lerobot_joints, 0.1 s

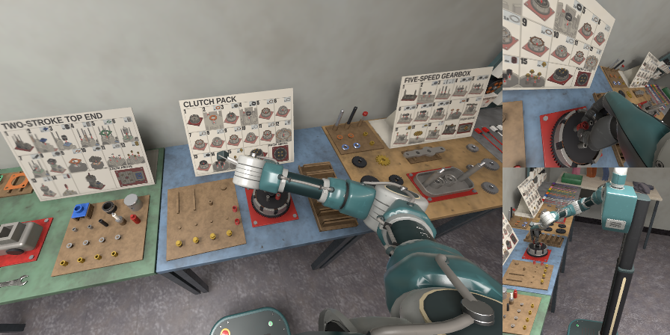R joints 43 36 -68 108 16 -103 103, 505 -133 919, 1 0 -100, 71 -70 0, 5, tips 14 32 124, 16 59 126, 6 44 68, -10 41 60, -21 40 55. Torso joints 815. Base. Head -11 53. Camera 126 -18 1528, 59 -11 -80, -19 -98 0
{"j1.pos": 43.1, "j2.pos": 35.7, "j3.pos": -68.1, "j4.pos": 108.1, "j5.pos": 16.1, "j6.pos": -103.3, "j7.pos": 103.5, "grip.pos": 5, "thumb_x.pos": 14.5, "thumb_y.pos": 32.1, "thumb_z.pos": 124.2, "index_x.pos": 16.1, "index_y.pos": 59.3, "index_z.pos": 126.3, "middle_x.pos": 6.0, "middle_y.pos": 44.0, "middle_z.pos": 67.7, "ring_x.pos": -10.3, "ring_y.pos": 41.0, "ring_z.pos": 60.0, "little_x.pos": -21.2, "little_y.pos": 40.0, "little_z.pos": 54.6, "t1.pos": 815.0, "forward.pos": 0.0, "left.pos": 0.0, "turn_left.pos": 0.0, "pan.pos": -11.0, "tilt.pos": 53.0}

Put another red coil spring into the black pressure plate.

{"j1.pos": 42.6, "j2.pos": 36.5, "j3.pos": -68.0, "j4.pos": 107.6, "j5.pos": 15.9, "j6.pos": -102.6, "j7.pos": 103.6, "grip.pos": 0, "thumb_x.pos": 15.3, "thumb_y.pos": 38.4, "thumb_z.pos": 122.7, "index_x.pos": 16.6, "index_y.pos": 54.0, "index_z.pos": 124.2, "middle_x.pos": 5.9, "middle_y.pos": 43.9, "middle_z.pos": 67.5, "ring_x.pos": -10.5, "ring_y.pos": 41.3, "ring_z.pos": 59.6, "little_x.pos": -20.7, "little_y.pos": 39.9, "little_z.pos": 54.6, "t1.pos": 815.2, "forward.pos": 0.0, "left.pos": 0.0, "turn_left.pos": 0.0, "pan.pos": -11.1, "tilt.pos": 52.9}
